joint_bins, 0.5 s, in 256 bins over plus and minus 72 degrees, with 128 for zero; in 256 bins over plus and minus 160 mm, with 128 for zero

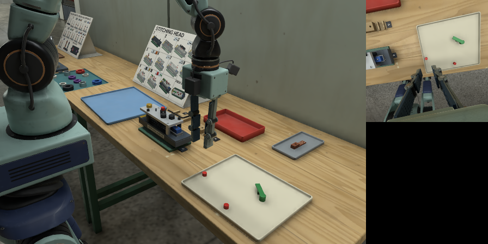R joints 23 18 -5 126 3 36 -37, 361 -174 135, 0 1 -100, 11 -99 -1, 33. Torso joints 431. Base. Camera -107 -693 522, 55 71 -45, 79 -61 1

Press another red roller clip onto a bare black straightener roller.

149 145 123 116 136 123 114 61 128 128 128 128
